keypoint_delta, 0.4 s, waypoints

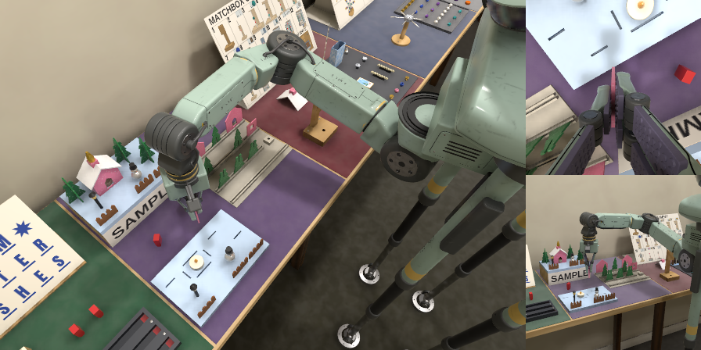R -153 703 405, 0 100 0, -93 0 -36, 2. Base. Camera 827, 0 82 58, 100 0 0

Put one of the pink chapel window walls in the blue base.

R481521395490500504508499493 B500500500
